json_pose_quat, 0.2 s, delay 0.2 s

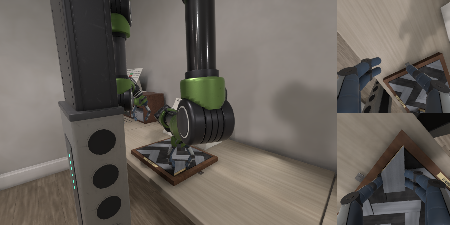R 234 -15 849, -2 1 -100, -72 69 2, 43, tips 0 -31 145, 12 29 146, -12 29 146. L 281 427 969, -3 2 -100, 82 -56 -3, 52, tips 0 35 145, 12 -34 146, -12 -34 146. Base. Camera -217 -501 1235, 61 76 -21, 78 -62 -1
{"right": {"position": [0.234, -0.015, 0.849], "rotation": [0.005, 0.394, -0.919, -0.009], "gripper": 0.043, "thumb": [0.000, -0.031, 0.145], "index": [0.012, 0.029, 0.146], "middle": [-0.012, 0.029, 0.146]}, "left": {"position": [0.281, 0.427, 0.969], "rotation": [0.014, -0.884, -0.467, 0.010], "gripper": 0.052, "thumb": [0.000, 0.035, 0.145], "index": [0.012, -0.034, 0.146], "middle": [-0.012, -0.034, 0.146]}, "base": [0.000, 0.000, 0.000]}

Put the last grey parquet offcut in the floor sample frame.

{"right": {"position": [0.234, -0.015, 0.843], "rotation": [0.003, 0.394, -0.919, -0.008], "gripper": 0.028, "thumb": [0.000, -0.022, 0.144], "index": [0.012, 0.022, 0.145], "middle": [-0.012, 0.024, 0.145]}, "left": {"thumb": [0.000, 0.034, 0.145]}}
